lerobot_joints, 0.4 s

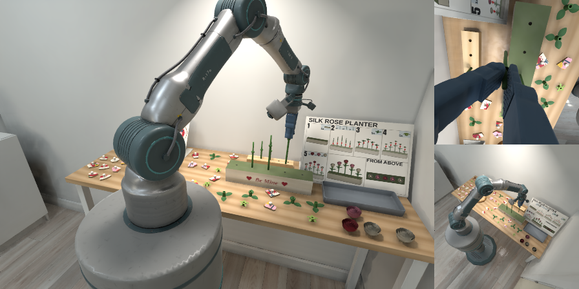R joints 31 42 83 0 55 -108, 576 -325 224, 0 0 -100, -97 23 0, 5. Torso joints 255. Base. Camera -380 -281 600, 87 25 -41, 27 -96 -2
{"j1.pos": 30.8, "j2.pos": 42.1, "j3.pos": 82.7, "j4.pos": 0.1, "j5.pos": 55.2, "j6.pos": -107.7, "grip.pos": 5, "t1.pos": 255.0, "forward.pos": 0.0, "left.pos": 0.0, "turn_left.pos": 0.0}

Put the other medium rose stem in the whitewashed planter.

{"j1.pos": 32.8, "j2.pos": 37.9, "j3.pos": 91.5, "j4.pos": 0.1, "j5.pos": 50.5, "j6.pos": -109.8, "grip.pos": 0, "t1.pos": 255.0, "forward.pos": 0.1, "left.pos": -0.2, "turn_left.pos": 0.0}
